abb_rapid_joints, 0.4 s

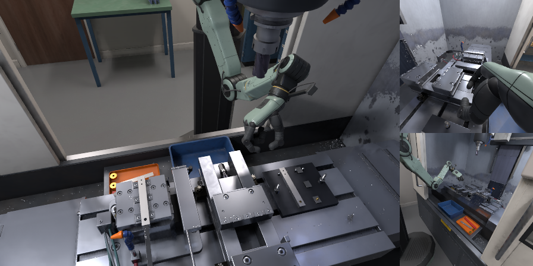R joints -53 35 104 -48 -109 89, 582 407 1127, 45 35 -82, 60 -80 -1, 15, tips 22 32 129, 23 80 130, 8 52 90, -13 48 80. Torso joints 669. Base. Camera 1119 414 1730, -64 -26 -73, -39 92 2
MoveAbsJ [-53.1,35.3,103.7,-47.5,-108.8,89.4], vmax, fine, tool0;
g_MoveTo 15.0;
Set_thumb [22.2,32.2,129.0];
Set_index [23.0,80.5,130.5];
Set_middle [8.0,52.2,89.6];
Set_ring [-13.4,48.1,79.8];
Set_torso [668.8];
Set_base [0.0,0.0,0.0];

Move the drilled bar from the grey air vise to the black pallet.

MoveAbsJ [-42.5,33.0,110.7,-41.9,-105.0,82.6], vmax, fine, tool0;
g_MoveTo 15.6;
Set_thumb [22.3,31.4,129.2];
Set_index [23.0,80.3,130.5];
Set_middle [8.1,52.3,89.7];
Set_ring [-13.4,48.0,79.1];
